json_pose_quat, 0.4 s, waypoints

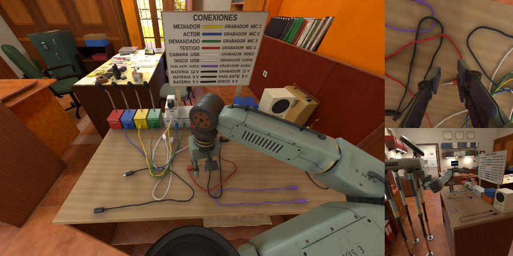R 516 -32 70, 3 1 -100, -23 97 1, 28. Base. Head 0 41. Camera 240 0 501, 75 0 -66, 0 -100 0
{"arm": {"position": [0.516, -0.032, 0.070], "rotation": [0.014, -0.115, 0.993, 0.005], "gripper": 0.028}, "base": [0.000, 0.000, 0.000], "head": [0.001, 0.719]}

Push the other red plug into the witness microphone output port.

{"arm": {"position": [0.564, -0.032, 0.073], "rotation": [0.105, -0.157, 0.982, 0.016]}}
